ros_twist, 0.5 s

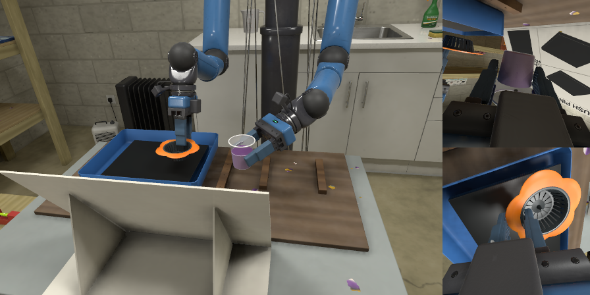R 572 -234 894, 28 -2 -96, 96 -7 28, 26. L 651 -53 907, 56 -74 -38, 80 60 0, 54. Base. Camera 1291 47 1297, -84 -21 -49, -20 98 -6

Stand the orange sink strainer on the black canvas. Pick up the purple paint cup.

right_twist: {linear: {x: -0.074, y: -0.126, z: -0.028}, angular: {x: 0.00, y: -0.01, z: -0.22}}
right_gripper: {position: 0.000}
left_twist: {linear: {x: -0.072, y: -0.206, z: 0.000}, angular: {x: -0.01, y: 0.00, z: -0.52}}
left_gripper: {position: 0.051}
cmd_vel: {linear: {x: 0.000, y: 0.000}, angular: {z: 0.000}}
